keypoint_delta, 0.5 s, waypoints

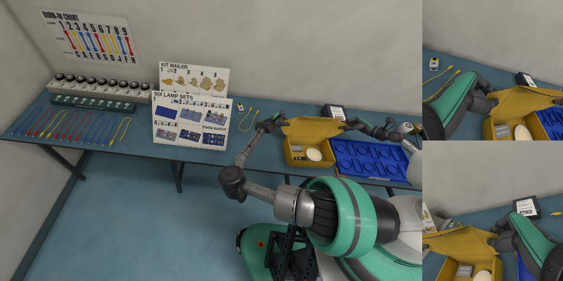R 732 773 659, -85 51 15, 21 7 98, 0, tips 15 41 124, 20 53 125, 1 52 125, -12 51 121, -28 49 109. L 445 775 672, 87 50 2, 7 -7 -100, 0, tips 16 -39 124, 21 -51 125, 5 -51 123, -12 -50 121, -27 -49 109. Base. Camera 1746, 4 82 58, 100 -5 0

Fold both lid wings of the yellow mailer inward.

R496499484506502525510502523t502530485i499485493m503491495r500497498l501499500 L506498473497504534487504542t502474488i498517492m500504498r500503499l500500501 B500500500
